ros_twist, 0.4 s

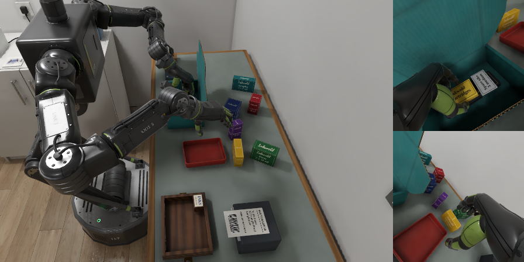R 490 -284 172, 16 7 -98, 90 41 18, 72, tips 15 3 124, 21 90 125, 4 91 125, -13 91 122, -28 92 108. L 418 17 59, -4 -26 -96, -99 12 1, 27, tips 15 -15 124, 15 -70 125, 6 -45 66, -10 -42 59, -21 -41 53. Base. Camera 369 -892 789, 8 69 -72, 99 -11 1

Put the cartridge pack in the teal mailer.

right_twist: {linear: {x: 0.000, y: 0.000, z: 0.000}, angular: {x: 0.00, y: 0.00, z: 0.00}}
right_gripper: {position: 0.072}
right_thumb: {thumb_x: 0.000, thumb_y: 0.000, thumb_z: 0.000}
right_index: {index_x: 0.000, index_y: 0.000, index_z: 0.000}
right_middle: {middle_x: 0.000, middle_y: 0.000, middle_z: 0.000}
right_ring: {ring_x: 0.000, ring_y: 0.000, ring_z: 0.000}
right_little: {little_x: 0.000, little_y: 0.000, little_z: 0.000}
left_twist: {linear: {x: 0.004, y: 0.001, z: -0.038}, angular: {x: 0.00, y: 0.00, z: 0.00}}
left_gripper: {position: 0.012}
left_thumb: {thumb_x: 0.000, thumb_y: 0.000, thumb_z: 0.000}
left_index: {index_x: 0.000, index_y: 0.000, index_z: 0.000}
left_middle: {middle_x: 0.000, middle_y: 0.000, middle_z: 0.000}
left_ring: {ring_x: 0.000, ring_y: 0.000, ring_z: 0.000}
left_little: {little_x: 0.000, little_y: 0.000, little_z: 0.000}
cmd_vel: {linear: {x: 0.000, y: 0.000}, angular: {z: 0.000}}
